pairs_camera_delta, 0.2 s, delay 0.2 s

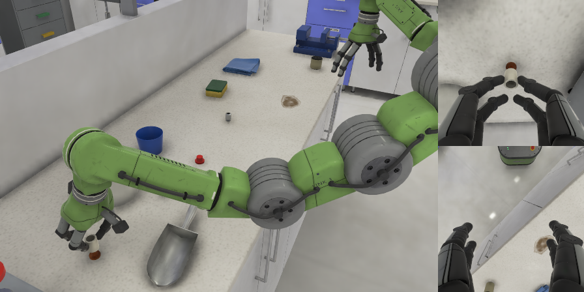R 455 -257 1206, -1 83 56, -94 18 -28, 126, tips 18 -74 147, 18 74 147, -18 74 147, -18 -74 147. L -274 183 752, -30 67 68, -55 46 -70, 19, tips 18 17 147, 18 -18 147, -18 -12 145, -18 12 145. Camera 630, 1 -83 -56

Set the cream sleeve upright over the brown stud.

R: position x=+0 y=+0 z=+0 rotation rx=+0.0 ry=+0.0 rz=+0.1 | L: position x=+0 y=+12 z=+8 rotation rx=+0.0 ry=-0.1 rz=+0.1 grip=-15 thumb thumb_x=+0 thumb_y=-6 thumb_z=-2 index index_x=+0 index_y=+6 index_z=-2 middle middle_x=+0 middle_y=+0 middle_z=+0 ring ring_x=+0 ring_y=+0 ring_z=+0
